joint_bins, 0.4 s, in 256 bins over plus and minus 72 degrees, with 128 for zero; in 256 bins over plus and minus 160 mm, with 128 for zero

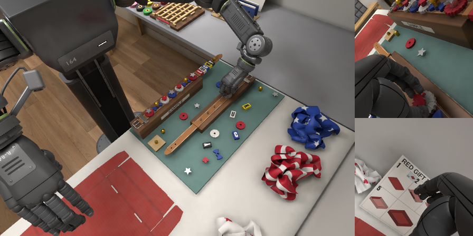R joints 129 48 -109 97 89 -72 48, 572 -220 401, 0 0 -100, 100 0 0, 81, tips 13 -10 103, 18 89 104, 3 89 105, -11 90 102, -24 88 86. L joints 58 65 -74 81 117 -77 -97, 454 341 65, 0 0 -100, 21 98 0, 18, tips 13 -23 105, 20 -52 105, 5 -55 105, -9 -36 49, -18 -34 44. Torso joints 736. Base. Camera 772 -135 723, -46 31 -83, 67 74 -9

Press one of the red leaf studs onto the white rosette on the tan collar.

128 128 128 128 128 128 128 255 128 128 128 128 128 128 128 128 128 128 128 128 128 128 128 127 127 128 127 128 129 127 4 128 121 125 127 132 126 127 133 126 128 127 126 128 128 127 128 128 128 128
